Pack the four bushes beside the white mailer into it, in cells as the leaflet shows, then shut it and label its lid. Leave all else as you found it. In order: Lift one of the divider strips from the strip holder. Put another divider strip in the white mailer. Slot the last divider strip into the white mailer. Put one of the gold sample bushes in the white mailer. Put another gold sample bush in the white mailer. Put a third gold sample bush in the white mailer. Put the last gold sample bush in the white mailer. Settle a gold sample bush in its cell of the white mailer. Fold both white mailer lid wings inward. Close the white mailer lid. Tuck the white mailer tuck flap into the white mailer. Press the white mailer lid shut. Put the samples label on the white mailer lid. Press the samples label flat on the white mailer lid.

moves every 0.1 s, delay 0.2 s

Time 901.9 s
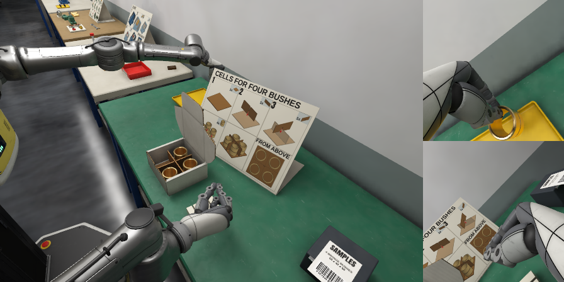C539 R504619350512518598599501488000t517542635i519554635m507547575r489544567e415584244 L505633525502600500417502444000t517457634i518443635m507451568r489453560e400579478

Rm500500502r500500502 Lt504470485
Lt504470486
Lt504470486
Lt504470485
Lt504470485
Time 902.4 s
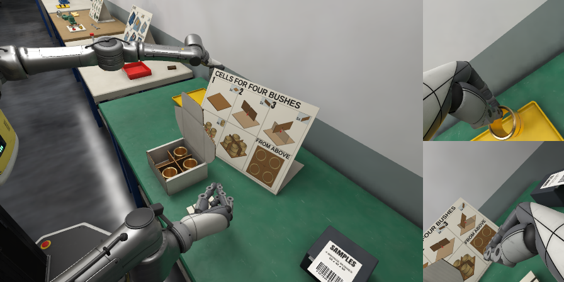C539 R504619350512518598599501488000t517542635i519554635m507547580r489543571e415584244 L505633525502600500417502444000t517457634i518443635m507451568r489453560e400579478

Lt504470485
Lt504470485
Lt504470485
Lt504470485
Lt504470485
Lt504470485
Lt504470485
Lt504470485
Lt504470485
Lt504470485
Lt504470485
Lt504470485
Lt504470485
Lt504470485
Lt504470485
L494498498500500500500t504470485
L491498493500501501500t504470485e486500523
L487495487500502500500t504470485e475500541
L485491485499503499500t504470485
L482488478499504499500t504470485
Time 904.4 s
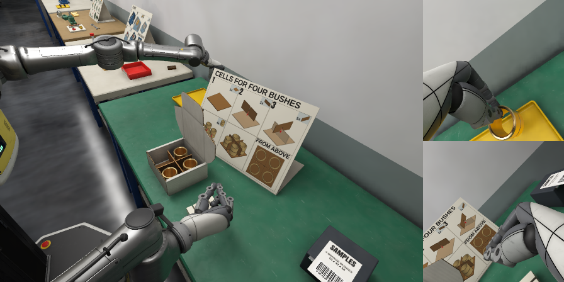C539 R505619350512518598599501488000t517542635i519554635m507547580r489543571e415584244 L504634524501600500417501445000t517457634i518443635m507451568r489453560e397578483

L477486466499506500500t504470486
L472484457499508500500t504470486
L469484454499508501500t504470485
L469484454499508501500t504470485
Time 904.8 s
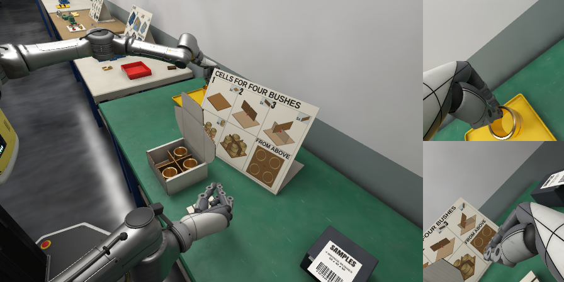C539 R504619350512518598599501488000t517542635i519554635m507547580r489543571e415584244 L497630515502600501414502450000t517457634i518443635m507451568r489453560e384575500

L471485455498509501500t504470485e483488513
L472485455498509501500t504470485e486488510
L472484455499508501500t504470485e489489507
L472484455499508501500t504470485e491490505
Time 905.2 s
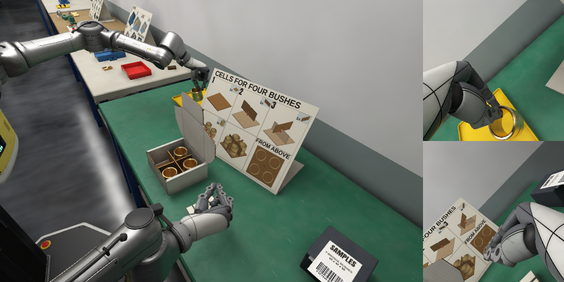C539 R504619350512518598599501488000t517542635i519554635m507547580r489543571e415584244 L485624496503600501408503460000t517457634i518443635m507451568r489453560e373570509

L471484456499508502500t504470485e494490503
L472483456499509502500t504470486e495489502
L472483455499509501500t504470486e498489500
L472484455499508501500t504470485e500490499
